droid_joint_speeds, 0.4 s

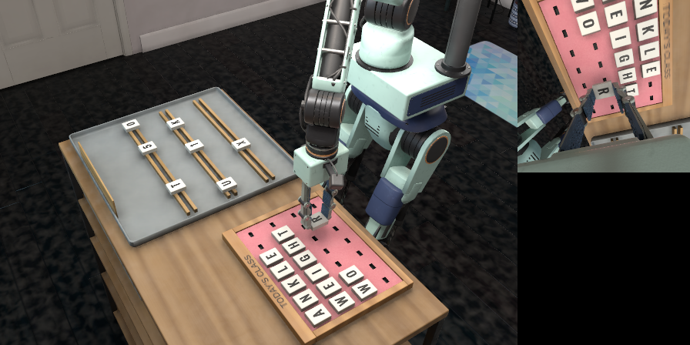R joints -27 38 10 105 -10 38 -48, 434 273 86, 0 0 -100, 100 0 0, 41. Torso joints 407. Base. Camera 976 943 957, -38 -65 -66, -85 52 -1

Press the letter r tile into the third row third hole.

[-0.31, 0.28, 0.00, -0.49, -0.02, 0.21, 0.27, 0.78, 0.000, 0.000, 0.000, 0.000]
